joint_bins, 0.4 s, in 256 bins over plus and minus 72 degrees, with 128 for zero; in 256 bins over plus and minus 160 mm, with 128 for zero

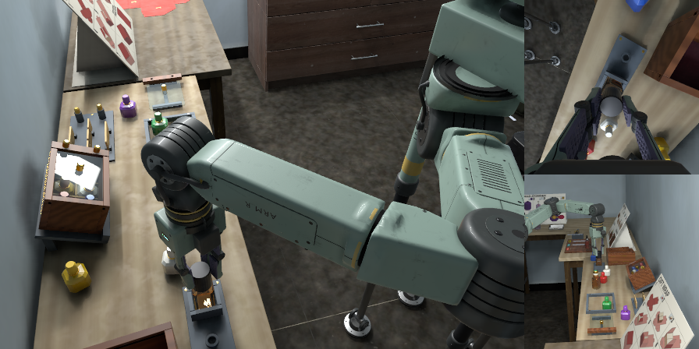R joints -48 104 84 110 75 90 18, 680 -68 110, 0 0 -100, 99 17 0, 32. Torso joints 618. Camera 804 322 699, -38 -62 -69, -85 52 0

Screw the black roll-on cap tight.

128 127 127 128 129 130 147 55 128
